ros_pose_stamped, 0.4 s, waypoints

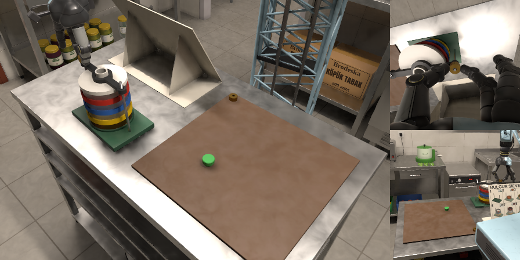R 794 -344 205, 0 0 -100, -42 -91 0, 22, tips 0 -24 176, 30 94 176, 0 21 178, -30 94 176. Base. Camera 1326 393 718, -60 -40 -69, -55 84 -1
pose: {position: {x: 0.7944, y: -0.3445, z: 0.2053}, orientation: {x: -0.977, y: 0.215, z: 0.002, w: 0.002}}
gripper: {position: 0.0224}
thumb: {thumb_x: 0.0000, thumb_y: -0.0242, thumb_z: 0.1758}
index: {index_x: 0.0303, index_y: 0.0942, index_z: 0.1762}
middle: {middle_x: 0.0000, middle_y: 0.0215, middle_z: 0.1781}
ring: {ring_x: -0.0303, ring_y: 0.0941, ring_z: 0.1759}
base: {forward: 0.0000, left: 0.0000, turn_left: 0.000}

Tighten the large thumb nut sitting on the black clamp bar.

pose: {position: {x: 0.7951, y: -0.3439, z: 0.2054}, orientation: {x: -0.822, y: 0.570, z: 0.002, w: -0.003}}
gripper: {position: 0.0080}
thumb: {thumb_x: 0.0000, thumb_y: -0.0162, thumb_z: 0.1731}
index: {index_x: 0.0303, index_y: 0.0940, index_z: 0.1763}
middle: {middle_x: 0.0000, middle_y: 0.0078, middle_z: 0.1730}
ring: {ring_x: -0.0303, ring_y: 0.0941, ring_z: 0.1758}
